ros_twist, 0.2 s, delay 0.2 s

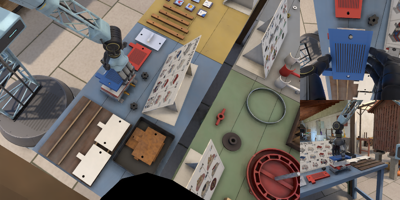R 693 249 139, -2 0 -100, 100 -7 -2, 104, tips 0 -67 176, 30 61 178, 0 61 178, -30 61 178. Base. Camera 1105 -264 1222, -16 38 -91, 89 45 3

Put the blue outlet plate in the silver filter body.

twist: {linear: {x: 0.000, y: -0.004, z: -0.089}, angular: {x: 0.00, y: 0.00, z: 0.00}}
gripper: {position: 0.089}
thumb: {thumb_x: 0.000, thumb_y: 0.000, thumb_z: 0.000}
index: {index_x: 0.000, index_y: 0.000, index_z: 0.000}
middle: {middle_x: 0.000, middle_y: 0.000, middle_z: 0.000}
ring: {ring_x: 0.000, ring_y: 0.000, ring_z: 0.000}
cmd_vel: {linear: {x: 0.000, y: 0.000}, angular: {z: 0.00}}
